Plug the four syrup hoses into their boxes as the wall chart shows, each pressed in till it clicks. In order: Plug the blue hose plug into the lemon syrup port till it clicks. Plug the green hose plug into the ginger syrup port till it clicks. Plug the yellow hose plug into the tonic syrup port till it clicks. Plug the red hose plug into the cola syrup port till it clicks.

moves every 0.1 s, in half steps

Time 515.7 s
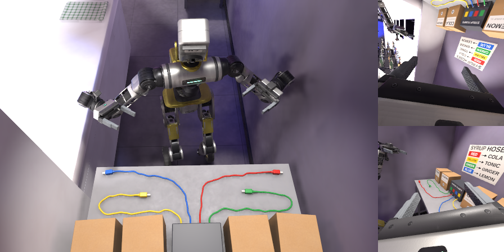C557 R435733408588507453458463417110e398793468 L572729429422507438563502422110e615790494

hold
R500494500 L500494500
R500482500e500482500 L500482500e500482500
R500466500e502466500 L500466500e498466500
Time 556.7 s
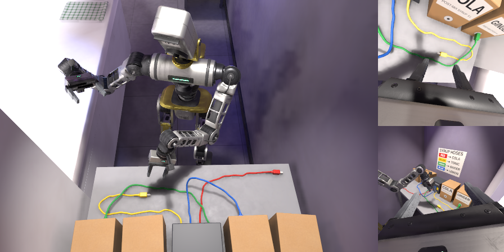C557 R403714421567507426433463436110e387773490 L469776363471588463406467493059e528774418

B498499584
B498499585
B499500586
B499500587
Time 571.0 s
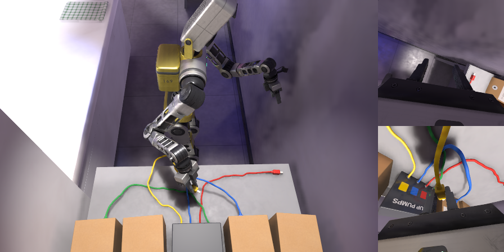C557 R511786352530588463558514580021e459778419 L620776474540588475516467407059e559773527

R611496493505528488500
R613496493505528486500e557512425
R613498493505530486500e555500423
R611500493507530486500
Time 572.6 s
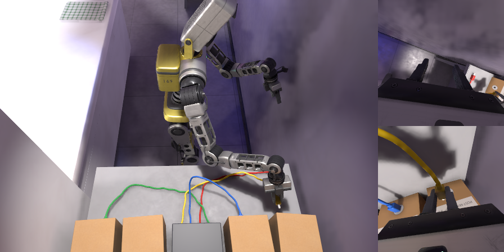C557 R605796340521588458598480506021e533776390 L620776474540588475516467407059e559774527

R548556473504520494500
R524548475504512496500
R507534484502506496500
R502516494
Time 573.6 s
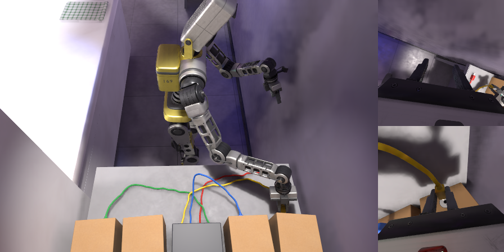C557 R612807335519588457597477495021e539774392 L620776474540588475516467407059e559774527

R502502472
R502500472500502500500
R499500480500502500500
R499498482
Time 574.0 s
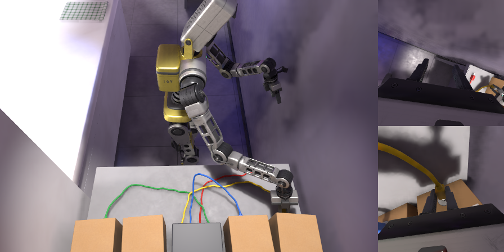C557 R612807330518589457597477494021e541771390 L620776474540588475516467407059e559774527

R499500480
R497500476
R496500470
R496500470
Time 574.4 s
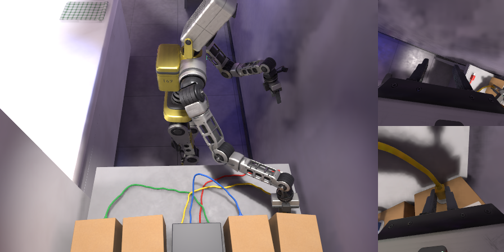C557 R612807327519589459597477494021e542769389 L620776474540588475516466407059e559774527

R496500468
R496500468
hold
hold
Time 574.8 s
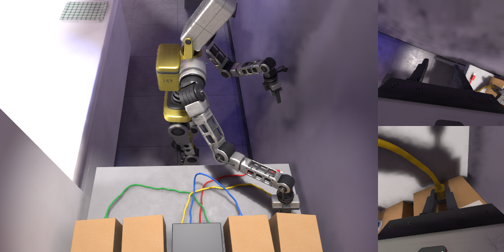C557 R612807326518589459597477494021e543768388 L620776474540588475516466407059e559774527

R499500490
R500498502
R500498504
hold
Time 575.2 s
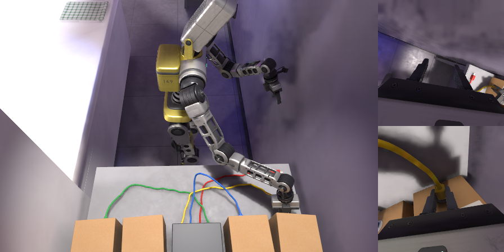C557 R612807326519589458597477494021e542769388 L620776473540588475516467407059e559774527

hold
R500498502500500500500
R500498502
hold
hold
R500498500
hold
hold
hold
R500500500
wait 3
R500500500500500500529
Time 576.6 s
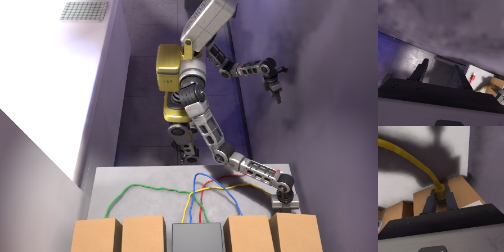C557 R612807326519589458597477494021e542769388 L620776474540588475516467407059e559774527

hold
hold
hold
R500498502
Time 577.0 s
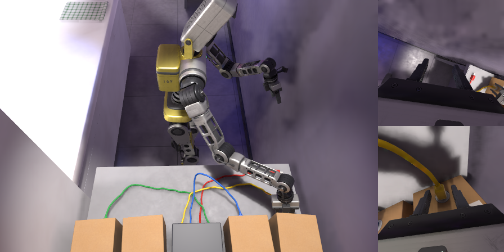C557 R612807326519589458597477494050e542769388 L620776474540588475516467407059e559774527

R495480514
R492460526498500502500
R492456532496488504500
R494462534494476506500
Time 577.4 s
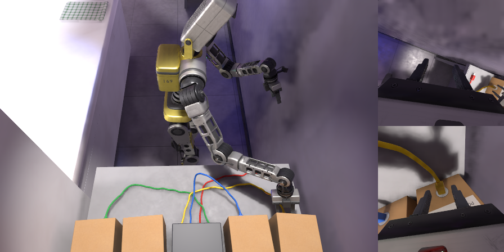C557 R611800330519588457597478498050e540771389 L620776474540588475516467407059e559774527

R494468534494468508500
R496468538494466508500
R497472542494464508500
R497476546494464508500
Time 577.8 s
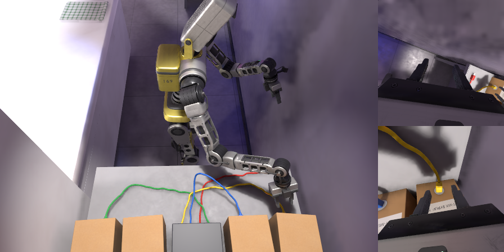C557 R610793339525587458596484524050e535773388 L620776474540588475516467407059e559774527

R497480548492464507500
R499484548492466507500
R499488550494466508500
R499492552494464508500
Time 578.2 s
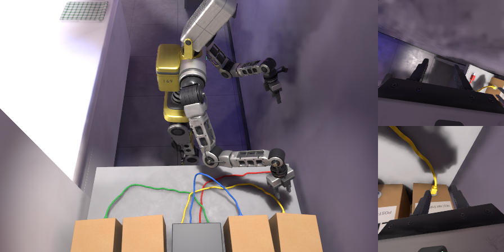C557 R609789349532586460587491549050e530775388 L620776474540588475516467407059e559774527

R501496552494464508500
R501498550494466508500
R501502552494466508500
R499504552492466505500
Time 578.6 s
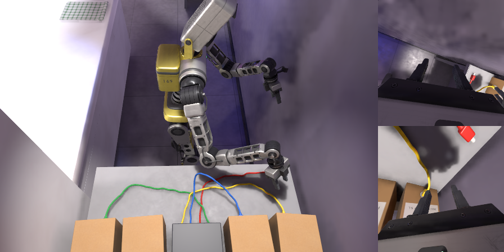C557 R609789361537586464571499570050e526777387 L620776474540588475516467407059e559774527

R499506552492464505500
R501508550494464508500
R501510550494466508500
R499514550494466508500
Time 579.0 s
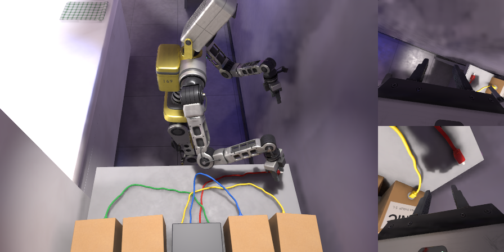C557 R609790372542586470550506586050e523778387 L620776474540588475516467407059e559774527

R499518550492464507500
R499520548492464507500
R499526546494466508500
R499528542494466508500
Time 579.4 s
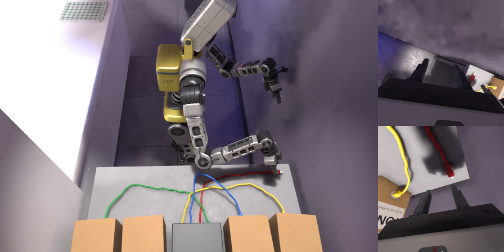C557 R609795382544587476525514596050e520778387 L620776474540588475516467407059e559774527

R500532534494468506500
R498534526494470506500
R499532516496478504500
R500528508498488502500
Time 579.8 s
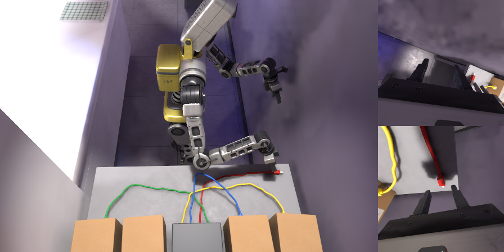C557 R609802388545587481503519598050e517778386 L620776474540588475516467407059e559774527

R500518504
R500508502
R500502500500500500500
hold
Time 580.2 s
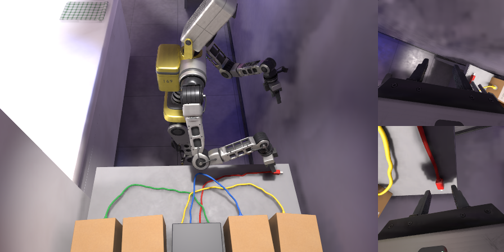C557 R609804389545587482501520598050e516779386 L620776474540588475516467407059e559774527

hold
R506510494508502500494
R515520489516502499500
R519528489522504499500
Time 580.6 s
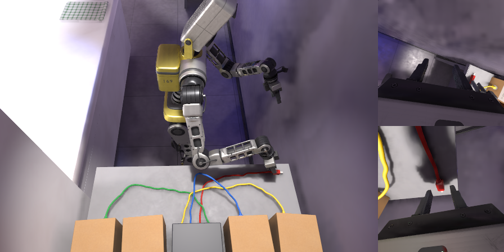C557 R611807387545589488502512599044e517779387 L620776474540588475516467407059e559774527

R519530491524504499500
R518532493518504499500
R518534493510502499500
R514528497
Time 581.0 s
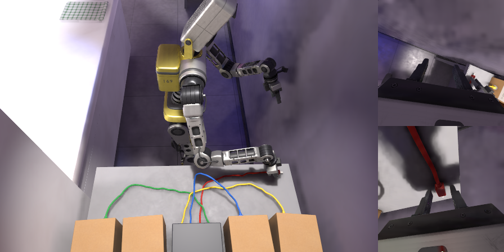C557 R615815386545589498505500600044e519780389 L620776474540588475516467407059e559774527

R510520499502500500500
R506510500
R504504500
hold
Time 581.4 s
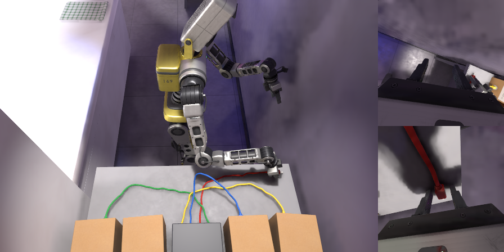C557 R616816386545589498505500600044e520780389 L620776474540588475516467407059e559774527

hold
hold
R498502500500500500460
R498502500500500500460
R500500500500500500477
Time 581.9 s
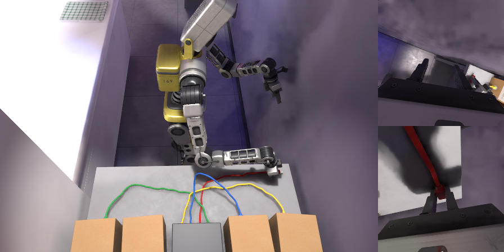C557 R616817386545589498505500600021e520780389 L620776474540588475516467407059e559774527

hold
R500486500
R498464500
R492438496500506500500
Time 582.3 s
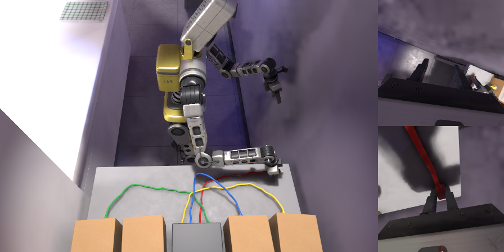C557 R616813386545589498505500600021e520780389 L620776474540588475516467407059e559774527

R481422491498514500500
R461418482498520502500
R439426474498522504500
R422440467498522504500
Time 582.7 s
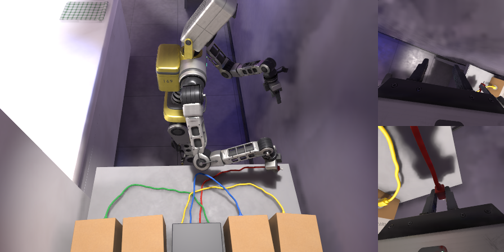C557 R608796382544589491518501598021e518777384 L620776474540588475516467407059e559774527

R410452464498524502500
R404462464500524502500
R402470464500524504500
R400476464498524504500e424490493
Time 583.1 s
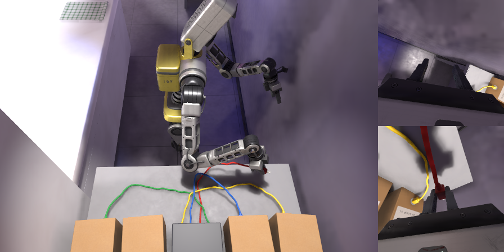C557 R588787375541590483535502594021e504776382 L620776474540588475516467407059e559774527

R396480464498524504500e414482493
R396482466498524504500e406472492
R396486468498524504500e404468500
R396490468498524504500e403470512
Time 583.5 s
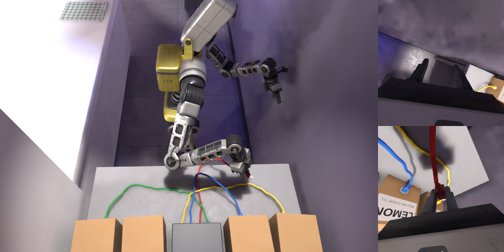C557 R566783367535590474551504586021e484771381 L620776474540588475516467407059e559774527

R394492467498524504500e408478528
R394494467498524504500e419494547
R394496467498524504500e430504560
R394498469498524504500
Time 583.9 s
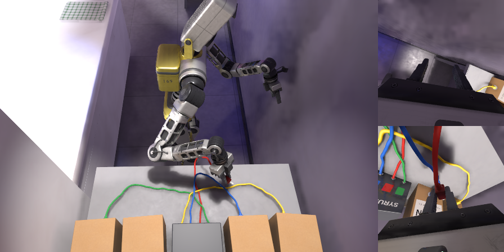C557 R543782360529590468565506575021e466769391 L620776474540588475516467407059e559773527

R394500471498524502500
R396502472498524502500
R396504472498524504500
R394506471498524504500
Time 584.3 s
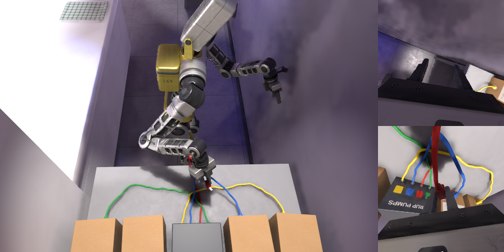C557 R520782354521590462578508562021e455770406 L620776474540588475516467407059e559773527

R394508471498524504500e472504566
R393510473498524504500e480506565
R395514474498524502500
R395516474496524502500
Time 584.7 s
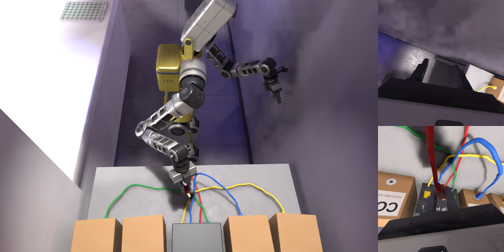C557 R497784348512590458587510547021e450770420 L620776474540588475516467407059e559773527

R395520474496524504500
R397524474498524504500
R397528474498524502500
R401534474498524502500
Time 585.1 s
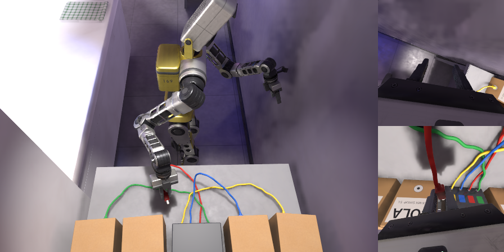C557 R477788343504589455594512533021e447769428 L620776474540588475516467407059e559773527

R406542472498524504500
R418552469498524504500
R436558468498522502500
R462556470498516502500
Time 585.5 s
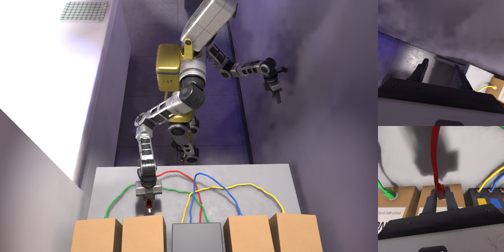C557 R456800336494589454598514514021e448770430 L620776474540588475516467407059e559773527

R486546473498510502500
R499530482
R503514490
hold
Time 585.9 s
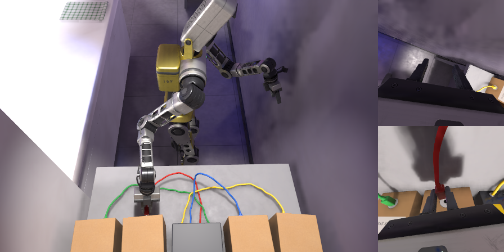C557 R454807332491588454599515509021e451772428 L620776474540588475516467407059e559773527

hold
hold
hold
hold
R505500488500502500500
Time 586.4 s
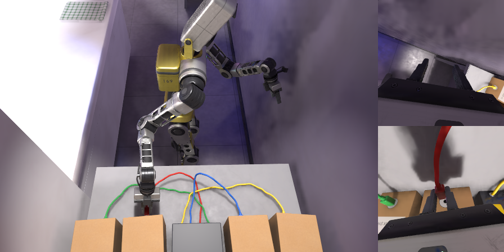C557 R454807332491588454598515509021e451772428 L620776474540588475516467407059e559773527

R507500476
R506500474
R501500478
R501500482
